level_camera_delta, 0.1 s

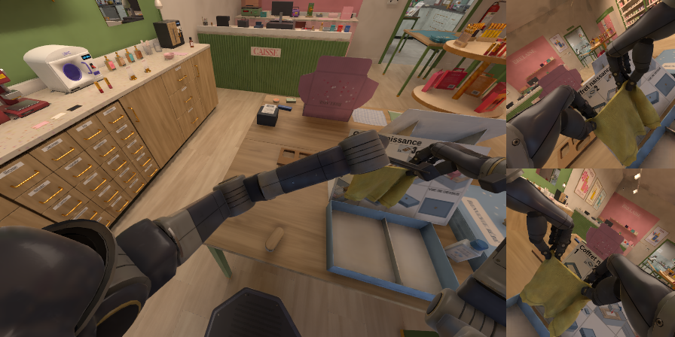R 446 354 322, -16 92 36, -11 -38 92, 0, tips 18 36 125, 22 53 126, 2 49 126, -13 47 122, -28 49 110. L 341 358 350, 32 92 22, -56 37 -74, 2, tips 9 -34 124, 21 -49 125, 4 -54 128, -13 -47 122, -28 -49 110. Base. Head 14 48. Camera 620, 0 74 67, 100 0 0

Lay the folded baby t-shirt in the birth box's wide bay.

R510515501500500500499t502538481i495474488m503489494r500501500l500501500 L509516502500500500498t511463482i497521490m501518491r500500500l500500500 B500500500
